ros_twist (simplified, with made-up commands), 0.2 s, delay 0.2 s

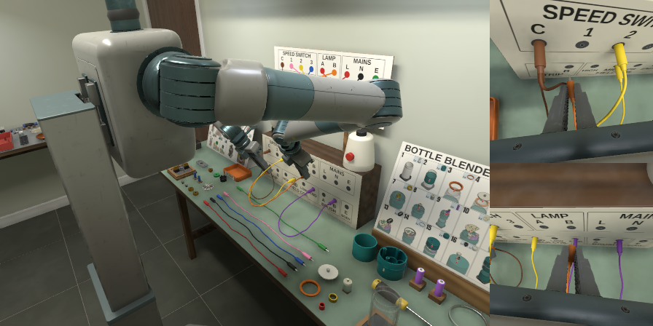R 601 5 991, 50 14 -85, -6 -98 -20, 11. L 603 237 917, 50 -25 -83, 2 -95 30, 11. Camera -159 -741 1592, 49 74 -45, 81 -58 -7

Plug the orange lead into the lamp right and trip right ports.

right_twist: {linear: {x: 0.000, y: 0.002, z: 0.001}, angular: {x: 0.00, y: 0.00, z: 0.00}}
right_gripper: {position: 0.000}
left_twist: {linear: {x: 0.000, y: 0.000, z: 0.000}, angular: {x: 0.00, y: 0.00, z: 0.00}}
left_gripper: {position: 0.000}
